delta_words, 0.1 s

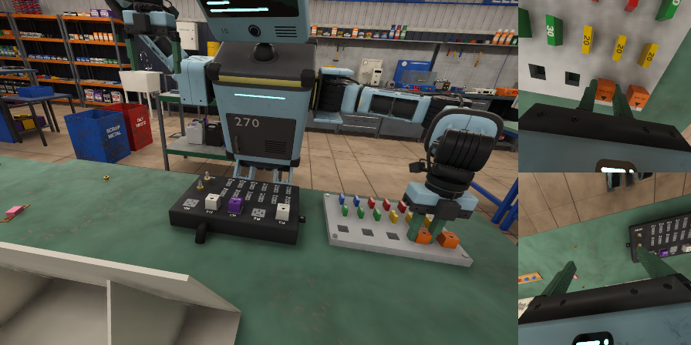R -272 36 673, 0 100 0, 99 0 -17, 110. L 386 340 406, 0 100 0, 99 0 -17, 27. Base. Camera 371, 2 44 90, 100 -6 0

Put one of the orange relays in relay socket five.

L up 3 close 27 B500500500
